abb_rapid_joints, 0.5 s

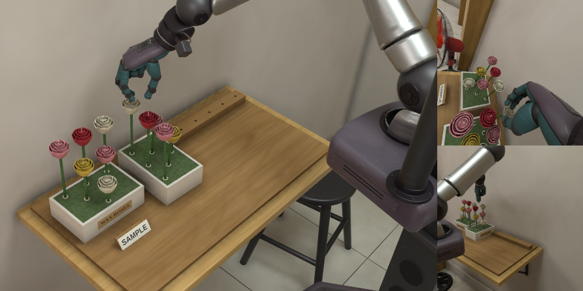R joints 0 54 63 89 -65 34 22, 485 419 1046, 0 0 -100, 50 87 0, 20, tips 15 30 124, 24 64 125, 6 65 125, -10 40 66, -22 39 60. Torso joints 757. Base. Camera -476 985 1848, 58 -49 -65, -59 -80 7
MoveAbsJ [0.2,53.9,63.4,89.5,-64.9,33.5,22.3], vmax, fine, tool0;
g_MoveTo 20.0;
Set_thumb [14.8,29.6,124.0];
Set_index [23.7,64.4,125.3];
Set_middle [5.9,64.8,125.0];
Set_ring [-9.6,39.8,65.8];
Set_little [-21.6,39.2,60.0];
Set_torso [757.3];
Set_base [0.0,0.0,0.0];

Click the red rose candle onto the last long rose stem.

MoveAbsJ [-11.9,46.4,47.8,88.0,-72.2,35.3,57.2], vmax, fine, tool0;
Set_thumb [14.9,30.3,123.6];
Set_index [23.7,64.5,125.3];
Set_middle [5.9,64.9,125.0];
Set_little [-21.4,39.2,60.1];
